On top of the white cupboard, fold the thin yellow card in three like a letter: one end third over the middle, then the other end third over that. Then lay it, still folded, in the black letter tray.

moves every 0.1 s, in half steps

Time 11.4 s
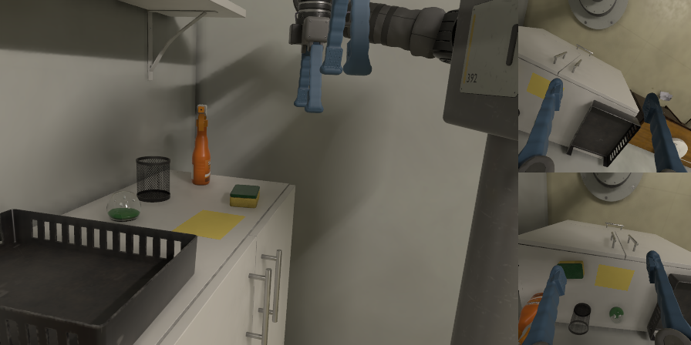C513 R524518462500600500506500400124e537460544 L528501399500600500507500400124e548453319

hold
R494500498500504500500 L497510512506506500500
R484500495500512500493 L491526533514514499493
R471502492500522502500 L486544553522524496500
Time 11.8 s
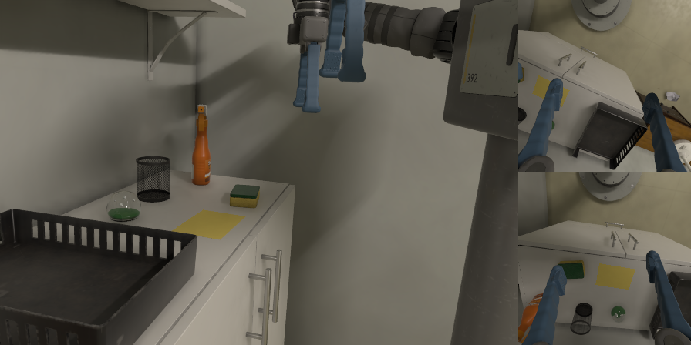C513 R523518462500600500504500400123e536460544 L528502401500600503503503400124e547455319

R461502491498530502483 L483552567530528496484
R455504489498534502500 L488554573536528495500
R453504488498536502488 L492554577538526495473
R451508488498536502500 L498550578540524495500
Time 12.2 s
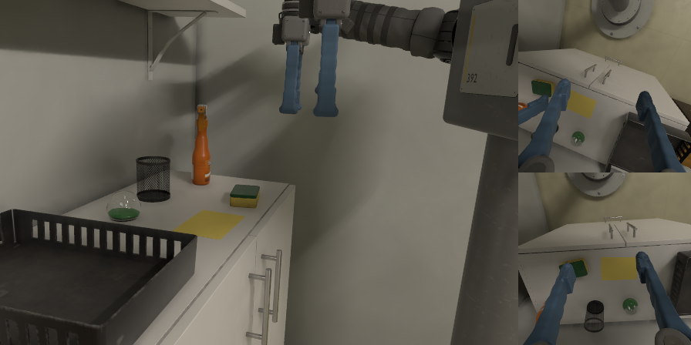C513 R515519460499600499481499402095e535461542 L525513415507597524485525404098e543468321

R453508488498536502489 L500548578542522495481
R453510488498536502500 L504544576544518495500
R453510488498536502488 L506540576546514494486
R453512488498536504500 L508534576548512494500
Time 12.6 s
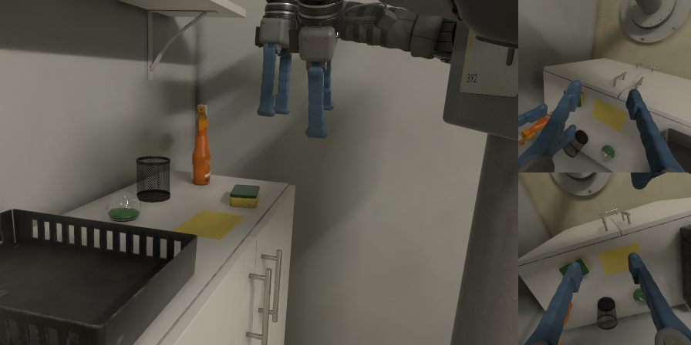C513 R506521458498600499460498408072e533463538 L526521429514587547477549416071e543483322

R455514489498536504489 L510530573548508494485
R455516489498536504500 L509526569548504494500
R457518489498536502488 L509524569548502492487
R457518487498536502500 L505520568548498492500
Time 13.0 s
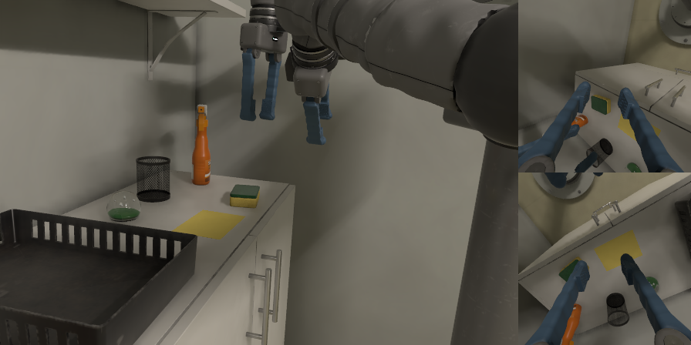C513 R499523456496600498443497418050e531465535 L528525440520572566476569432045e546500322

R457520489498536502489 L503518564548494492489e537604511
R459520489498536502500 L501514560548490494500
R459522489498536502488 L498512558546488492493
R459524489500536504500e488526479 L492510555544484493500
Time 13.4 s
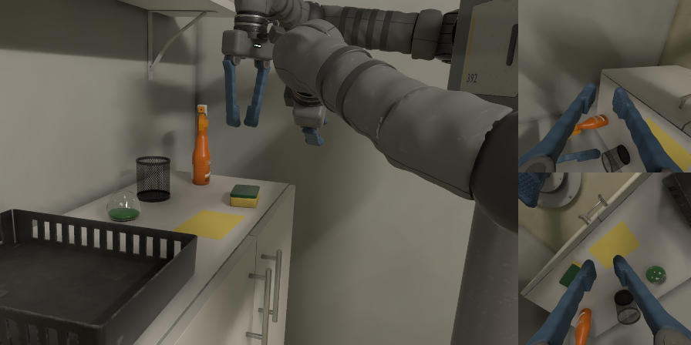C513 R492527454495600498426495433028e528468531 L528528451519550584483586453027e553517324

R461526491500536504489 L488510551544482493497
R463526491498536502500 L484510547542478493500
R463528491498536502491 L479512544540474493500
R463528491498536502500 L477514540537472491500
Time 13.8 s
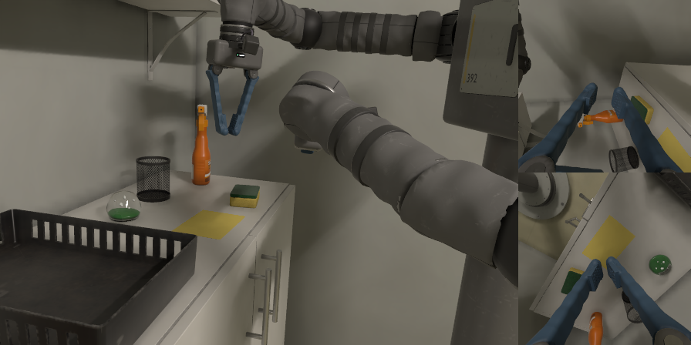C513 R484532452494600499412494454007e527473527 L525530461508524597493597477024e562533328

R465530491498536504500 L475516536535470491500
R473524494498530504500 L478512526528474494500e550554522
L487508515516484497500e516512499
Le486474477
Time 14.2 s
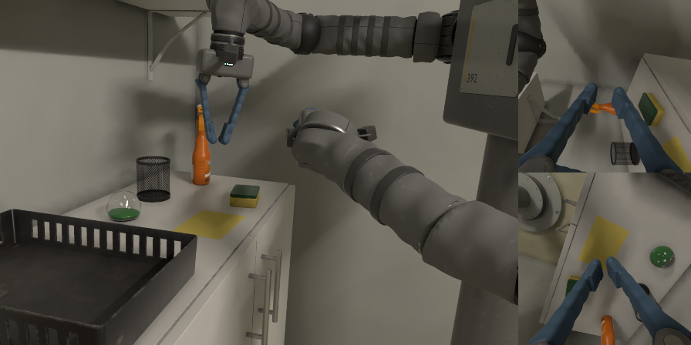C513 R480536451492600500405493468007e526476524 L522532465496509600499600491024e570542332

R498502500500500500493 Le472456470
R492508499500508500500 L490506503506492498500
R484520495500520500500 L479514510516480495500
R475530494500530502500 L471524516521468492500
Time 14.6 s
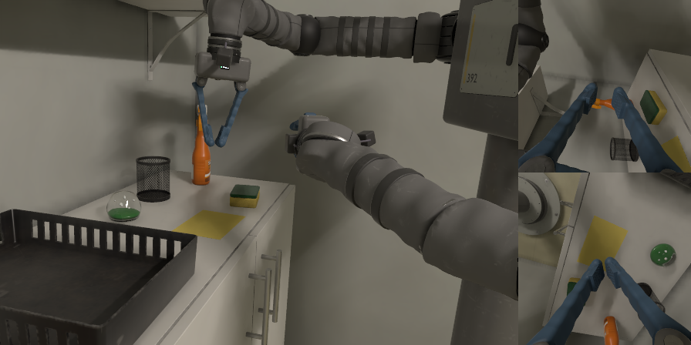C513 R478538451492600500403493475000e525477523 L520533466489504599501600496024e569539330

R471534492498534502500 L467530517523462490500
R473534494498534502500 L469532512519460490500
R478532496498532502500 L471532508515462493500e519516509
R480532496500530502500 L476528506513464493500e467470487
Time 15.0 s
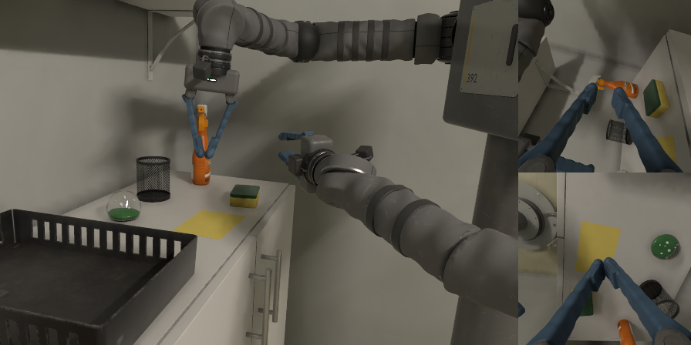C513 R474544450492600501400492496000e524481520 L514538469467494594506599509024e576548334

R479536494500532502500 L476538498512462493500e451458484
R477538494498534504500 L475550490507458491500
R480540496498536504500 L479560484503454492500
R482544495498534504500 L485562483501452490500
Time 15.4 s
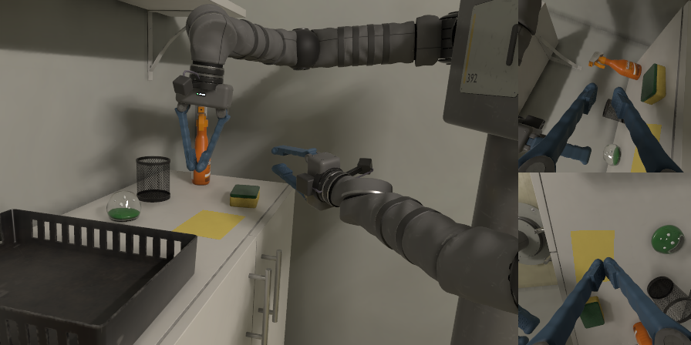C513 R470550449491600502402490517000e524486516 L511547467444491582508598516024e572544333

R482548497498530502500 L492564481497452490500
R484554497498524502500 L502566478493454490500
R486556497e505542482 L512566473489454491500
R488558497500506500500 L518566469487454491500
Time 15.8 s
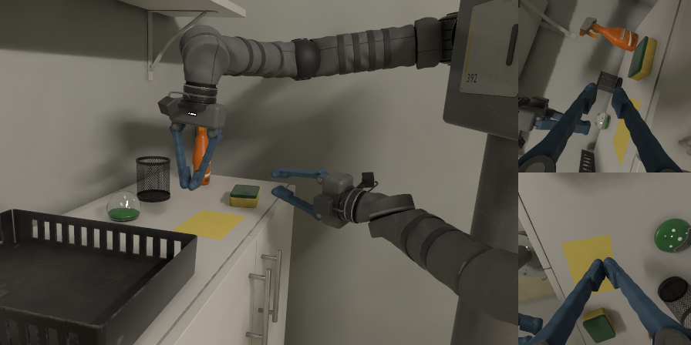C513 R467559449490599503405490529000e524492513 L511557464425497567509599515024e581553340

R490554499 L527564466485454491500
R492546501 L535566463481456493500e576544546
R496536500 L545564460479458494500e578538544
R498526498500500502500 L549560460477460494500e577532542
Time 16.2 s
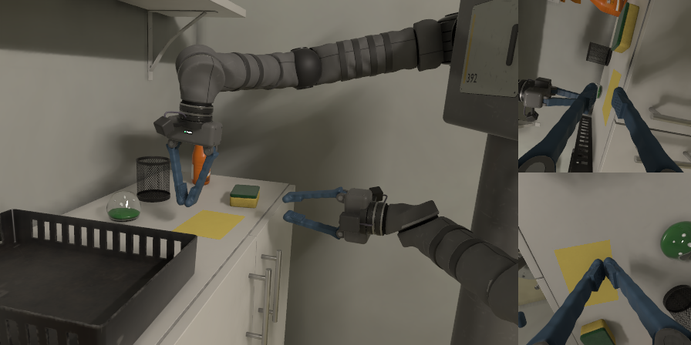C513 R465568448491600503405490530000e525497511 L517570456409507542511599505024e594561347

R500516500 L549550464477466494500e563524537
L544538471479474494500e540516527
L529524482488484497500e519508517
L513510491494492498500
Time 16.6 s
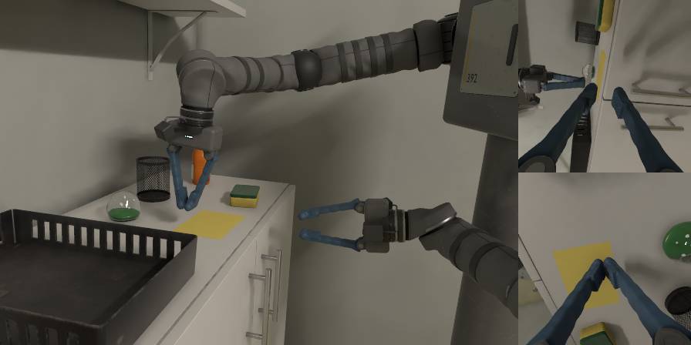C513 R466569448490599503405490530000e525499510 L524576451405514527513599496024e603564352

hold
L500500500
hold
R500504500
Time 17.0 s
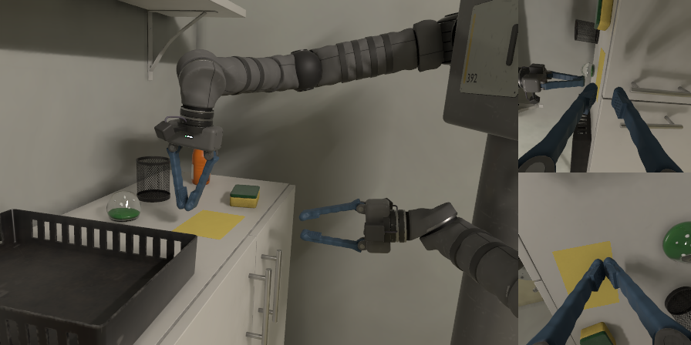C513 R466569448490599503405490530000e525499511 L525576451405514526513599496024e603564352

R498520498
R498540496 L498502500
R498546496 L496502500
R500544498 L496504500
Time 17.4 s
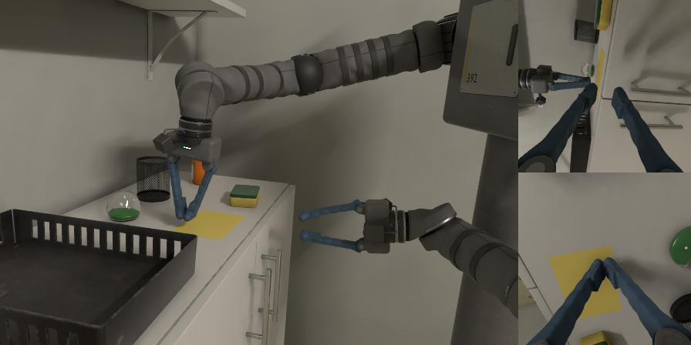C513 R465575448490599503405490530000e526501509 L524577451405514526513599496024e603564352

R500534498 L496504500
R502526498
R512514493 L496502500
R523506488 L496504500
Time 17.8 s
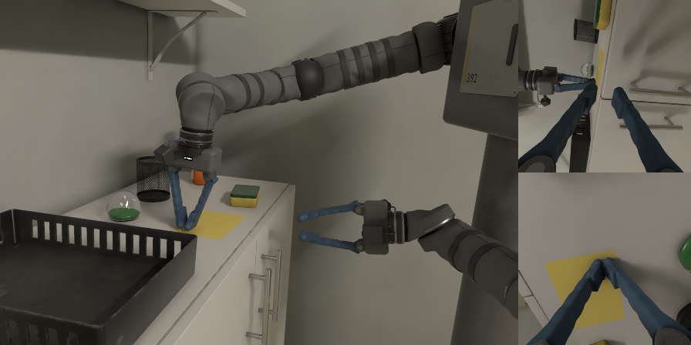C513 R466579447490599503405490530000e526504508 L524577451405514526513599496024e603564352

R540502479500498500500
R552502470 L498504498
R560502465500496500500e498496506 L498504498
R563502463e498494502 L496504498
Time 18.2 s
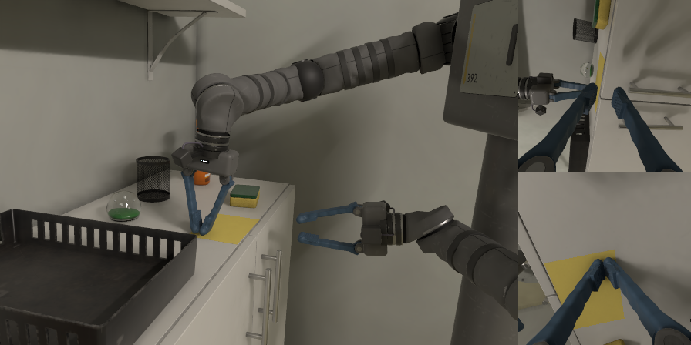C513 R475579442489599503405489528000e527504509 L523578451405514526513599496024e602564352

R563502463 L496504500
R561502463500498498500 L496504500
R556502468
R550502472500498498500 L498504500
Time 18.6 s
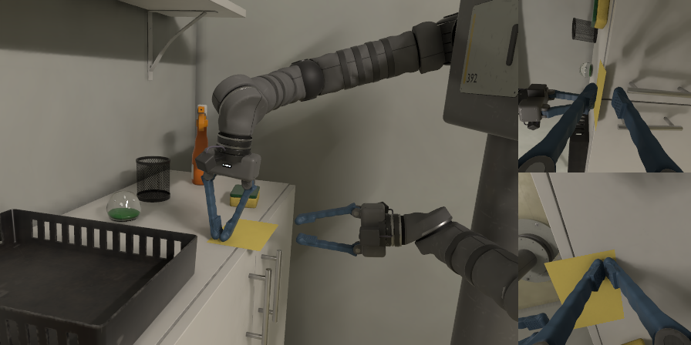C513 R485579436490599503404489527000e527504509 L522579451405514526513599496024e602564352

R540502479
R529502484500498500500 L498502500
R515502491
hold
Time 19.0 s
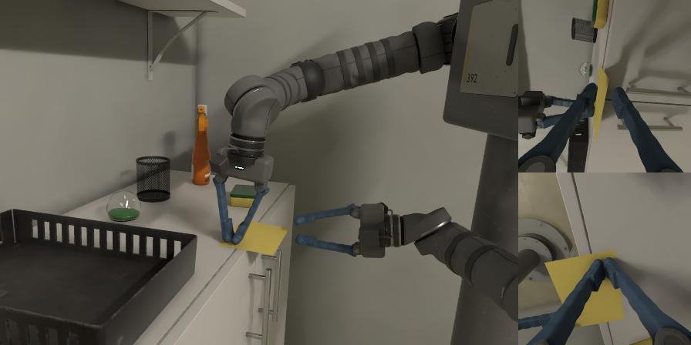C513 R490579433489599503404489527000e527505509 L522579451405514526513599496024e602564353

R502502498
hold
hold
R498504500 L482502505
L465502511
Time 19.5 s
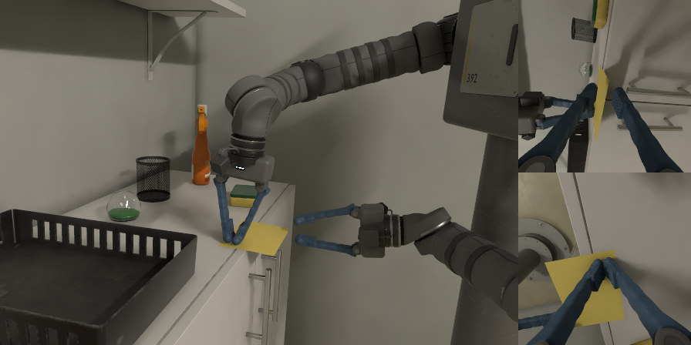C513 R490579433490599503404489527000e527505508 L522579452405514527513599496024e601564353

R496506500 L447502514
R494508500500498500500 L441504517
L447502516
R496508502 L459502511
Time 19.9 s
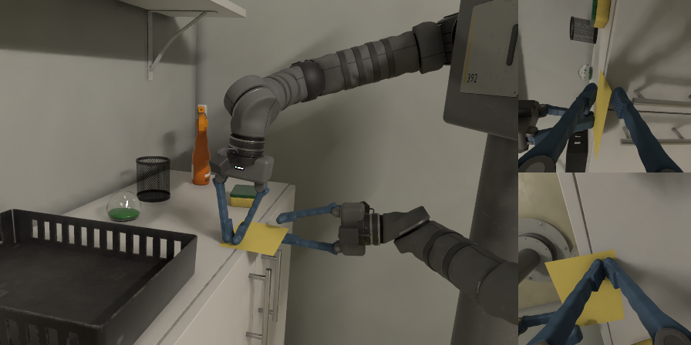C513 R490579433490599503404490526000e527505508 L512580454404513526513599496024e595564357

L473502508
L482502505
L490502503
hold
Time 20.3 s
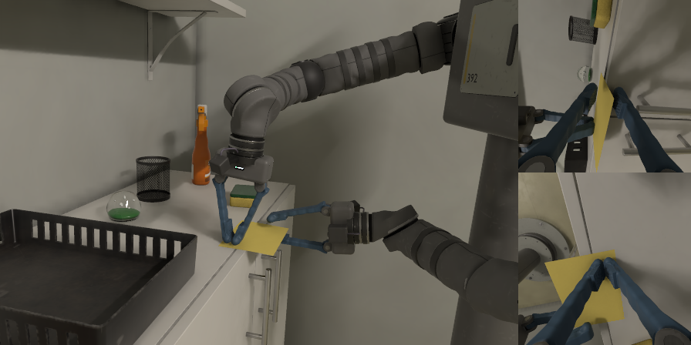C513 R490579433490599502404490526000e527505508 L508580456405514526513599496024e593563358

hold
L500500500500498500476
hold
hold
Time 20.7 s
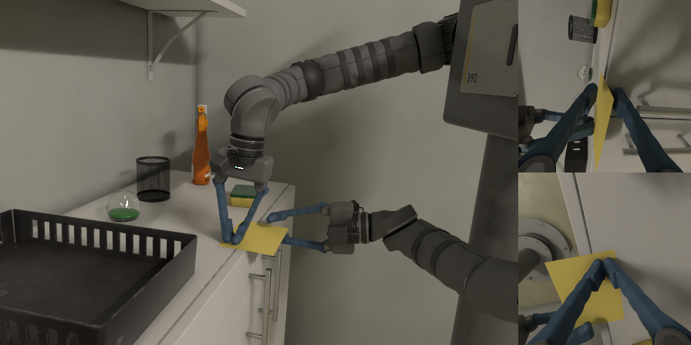C513 R490579433490599502404490526000e527505508 L508580456404514526513599496015e593563359

hold
hold
hold
L500500500504500500500
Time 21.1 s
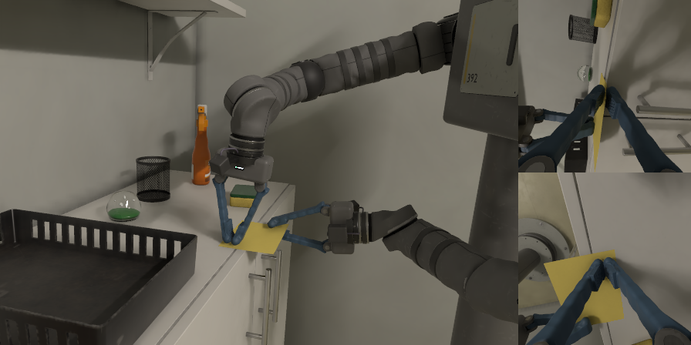C513 R490579433490599502404490526000e527505508 L508580456404514526513599496001e593563359

L500494500516500499500
L498490500532500498500
L498486498542500497500
L498486498546500496500
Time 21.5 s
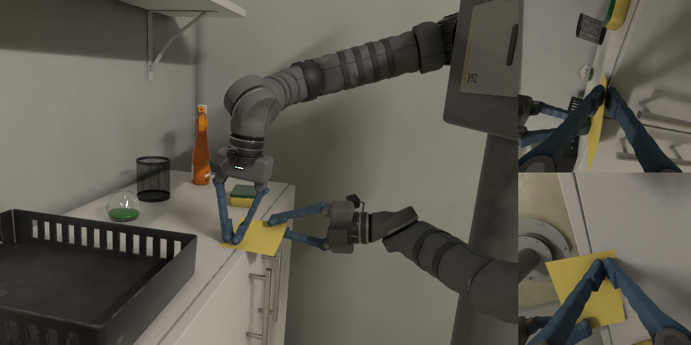C513 R490579433490599502404490526000e527505508 L508578456404511527515598512002e594564358

L500486496546498494500
L500486496546498494500
L498484496546498496500
L498486494546496496500
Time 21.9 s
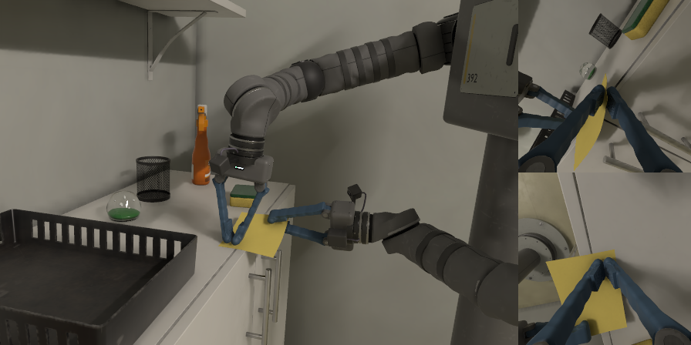C513 R490579433490599502404490526000e527505508 L508575455404506529518589542002e597564357

L498488494546496496500
L497488492548496494500
L497486492548496494500
L497486492546494494500
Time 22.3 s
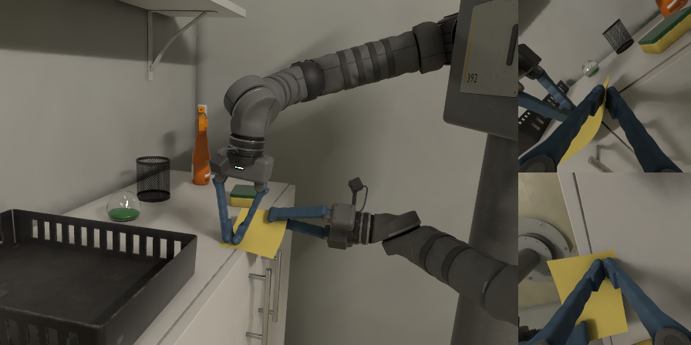C513 R490579433490599502404490526000e527505508 L508573454404501527520572566002e601565358

L497488490546494494500
L495490490546492494500
R496508502 L495490488546492492500
R494508502 L493490490546492492500
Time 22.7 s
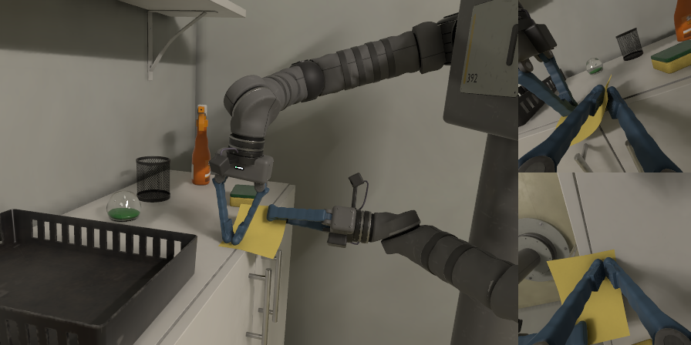C513 R490579433490599502404490526000e527505508 L507571452403498523519550584001e605566361

R492508503 L493490488546494492500
R490508505 L491492489546492492500e511504515
R490508505 L489492491545492490500
R488508505 L487494491545492490500
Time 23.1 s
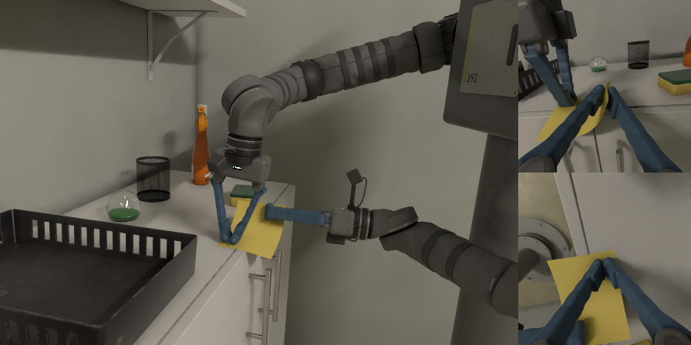C513 R489579433490599502404490526000e526504508 L505569450402498518517523596001e607567363

R486508505 L487494489543492491500
R486508505 L485496489543492491500
R485508507 L483496489543492489500
R485508507 L483498489545492486500
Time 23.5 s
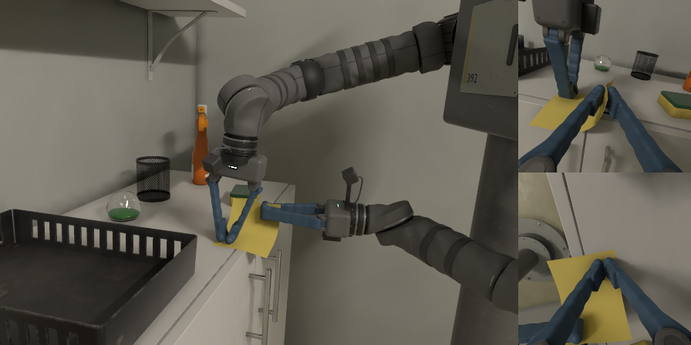C513 R487579433490599502404490526000e526504508 L503568448401500513513496599002e610567367

R483508507 L483498489545494486500
R483508507 L483500491545494486500
R483508507 L483500489543496489500
R483508507 L483500491543496489500
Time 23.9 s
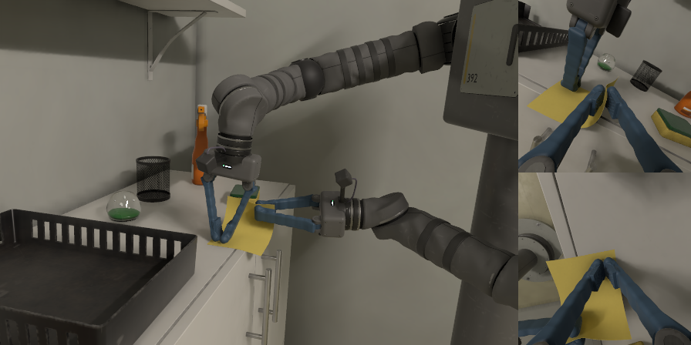C513 R485579434490599502404490526000e526504507 L500568447401505511509471595002e612568371

R485508507 L483502489543498487500
R485508507 L483502491545498486500
R485508507 L483504489545498486500
R484508505 L485504491545498486500
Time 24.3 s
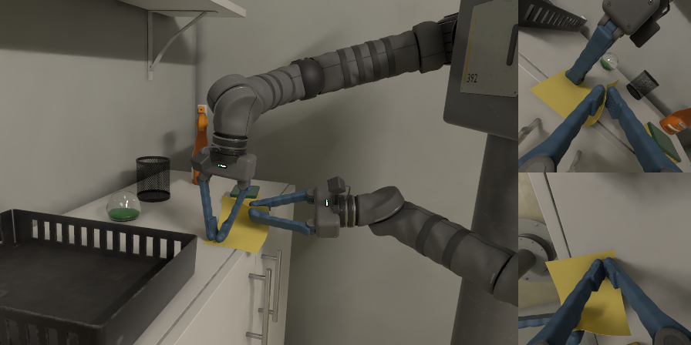C513 R482579435490599502404490526000e526503507 L497568445401510512504443582002e614568372

R484508505 L485504491543498487500
R486508505 L487506491543498487500
R488508505 L489506491543498487500
R490508505 L491508491545498486500
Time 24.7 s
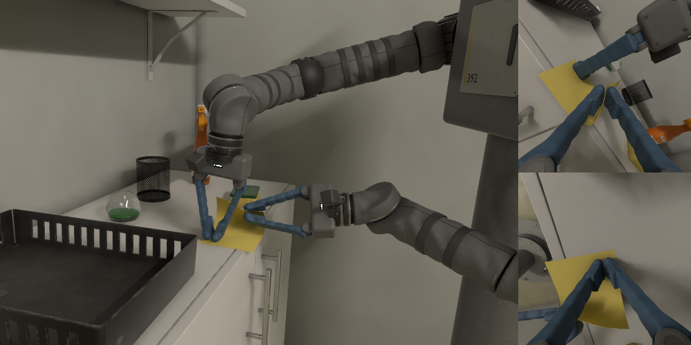C513 R480579435490599502404490526000e526503506 L495569443402515515498423564002e616568373

L493508492545498486500
R494508504 L493510492543498487500
L496512494543498487500
L498514496543500487500
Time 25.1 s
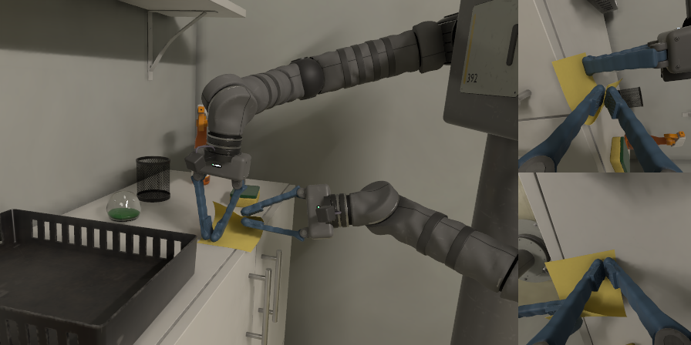C513 R480579435490599502404490526000e526503506 L494571442403519518490409541002e618568375

L500518498543500487500
L500520500543500485500
L500524500545500484500
R498504502 L500526500543500487500e508500497
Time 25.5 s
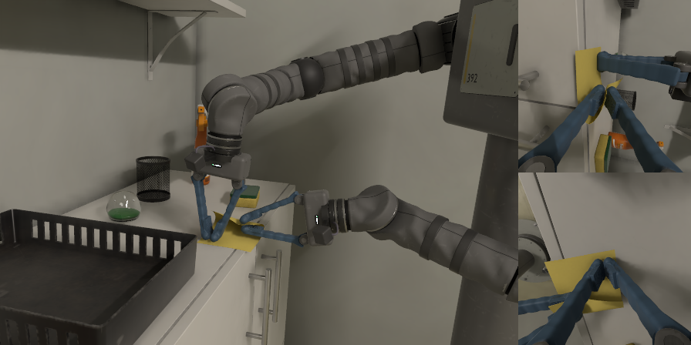C513 R480579435490599502404490526000e526503506 L494574442405522524481403515002e621568375

R498490500 L500522500529500492500
R500470498 L500512500514500495500
R504438496 L500504500
R506418502e491458515
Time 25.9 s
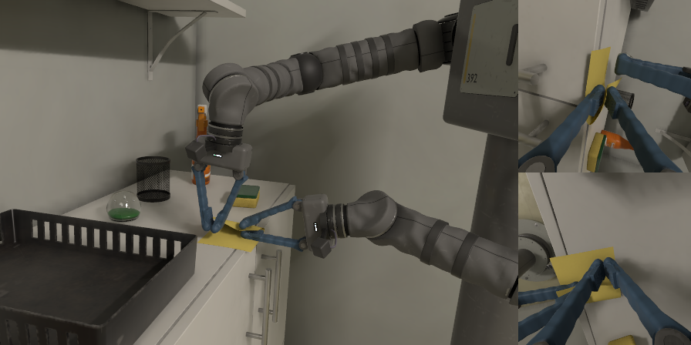C513 R480573435490599503404489526000e525500507 L494576442406522526478403505001e621568374

R510422531e495460540
R517440563e503470568
R528474582
R536504579
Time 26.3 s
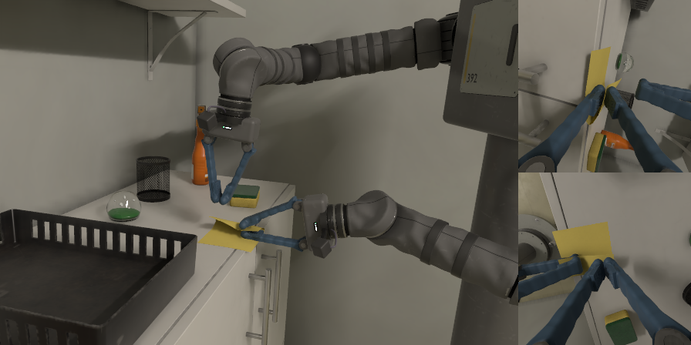C513 R484564445489599502404489526000e526495517 L494576442406522526478403505002e621568374

R534534556
R524548526
R510550503
R504544496 L500502500
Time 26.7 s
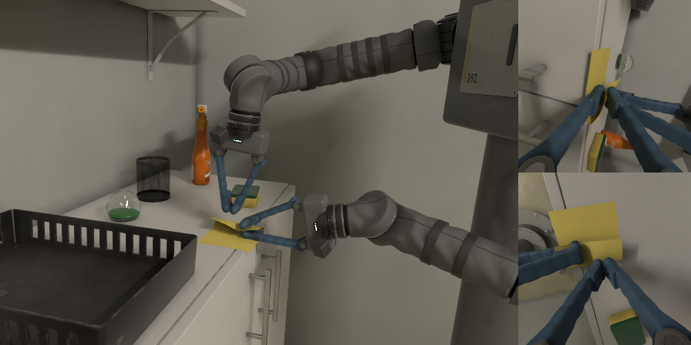C513 R488571450490599503404489526000e529498524 L494576442406522526478403505001e621568374

R500532496 L500494502
R500524498 L502486502498500500513
L502486502
L500490502500500500500
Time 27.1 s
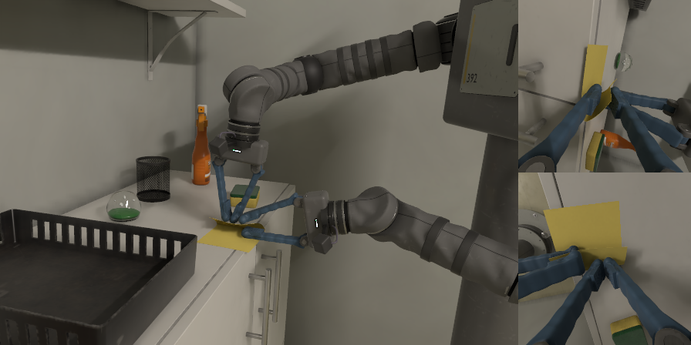C513 R488575450490599503404489526000e529501523 L494574442406523526478403506014e621568374

hold
L502498500
L520498494
R500502500 L541500489
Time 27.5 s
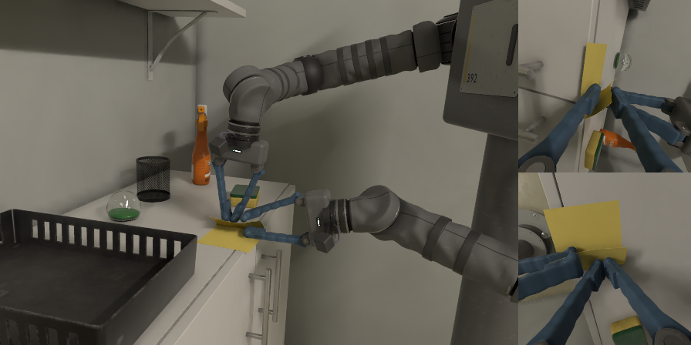C513 R488575450490599503404489526000e529501523 L496574442406523526478403506015e622568374

R500506500 L565502483500500502500
R500512500 L577502482500500504531
R500518500 L574504492503500508500
R500520500 L563504505503500510500
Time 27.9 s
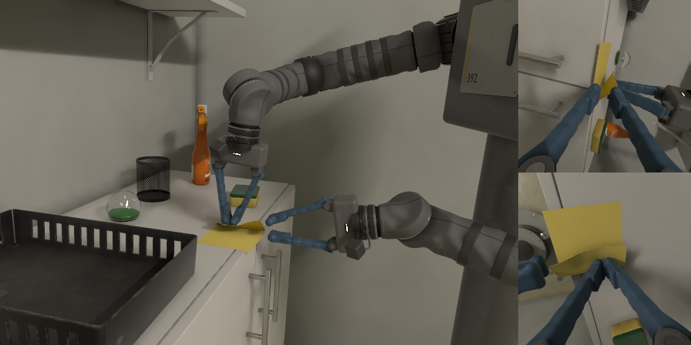C513 R488577449490599503404489526000e529502523 L509574439405520526481402505015e634566371

R500522500 L543508515503500512500
R500518500 L528510520503500512500
R500512500 L513508515
R500506502
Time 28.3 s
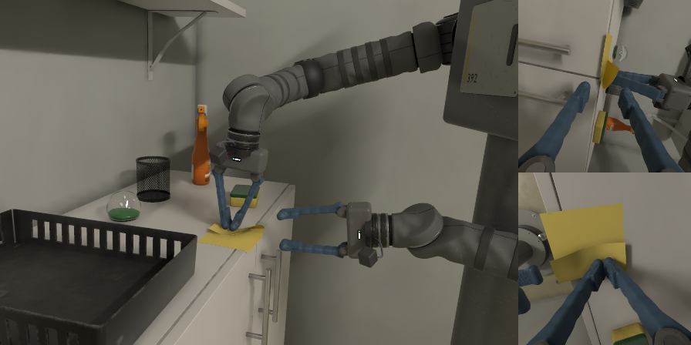C513 R488579449490599502404489526000e529503523 L513576442404514526487401504046e644564377

R500506502 L500500502
hold
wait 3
R508506499 L492500503
R518506497 L482500505
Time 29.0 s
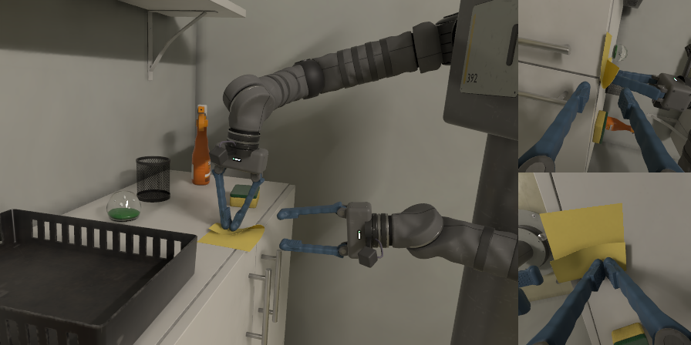C513 R488579449489599502404489526000e530503523 L513576442404514526487401504046e644564377

R526506494500498498500 L471500508
R530506494 L465500509
R528506494502496500500 L465500509
R524506494 L469500508500500500470
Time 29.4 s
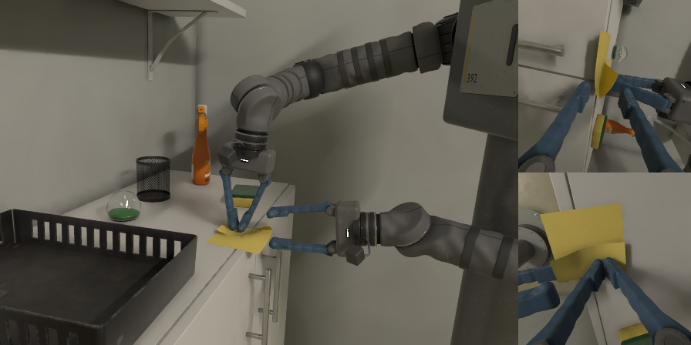C513 R492579448490599502404489525000e530504524 L508576444404514526487401503046e638565379

R516506497 L480506506
R508506499500500498500 L490510503
L498516500
L500518500
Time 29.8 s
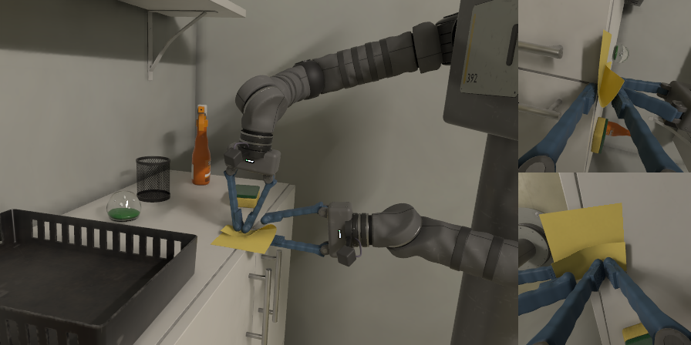C513 R494579448490599502404489524000e530504524 L505577445404514526487401503025e636566380

hold
L500506500
hold
L500502500500500500492
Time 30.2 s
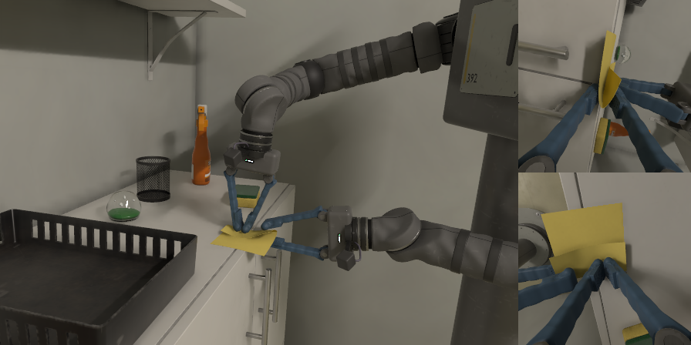C513 R494579448490599502403490524000e530504524 L505579445404514526487401503016e636566381

L500500500500500500492
L500500500500500500492
hold
hold
L500500500500500500495
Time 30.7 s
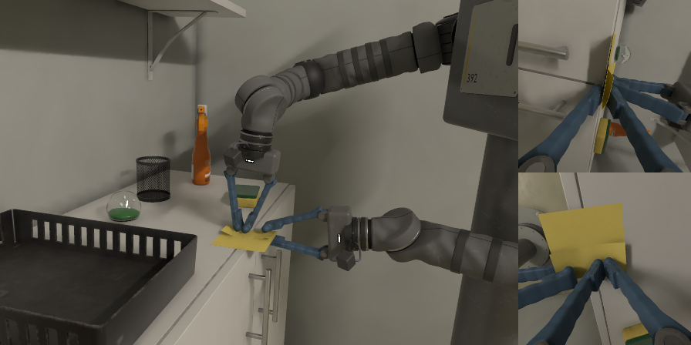C513 R494579448490599502403490524000e530504524 L505579445404514526487401503006e636566381

hold
hold
hold
R492506507 L500504500
R485504513 L500506500
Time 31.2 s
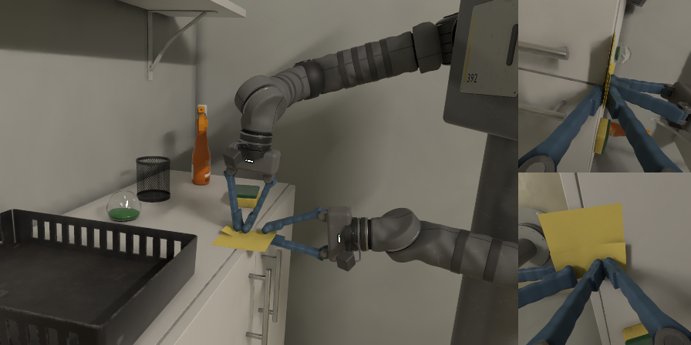C513 R494579448490600502403490524000e530504524 L505579445404514526487401503002e636566381

R474504522500502500500 L500506500
R468504529500504502500
R468504529 L502502498
R472504524502504502500e504504506 L504502498
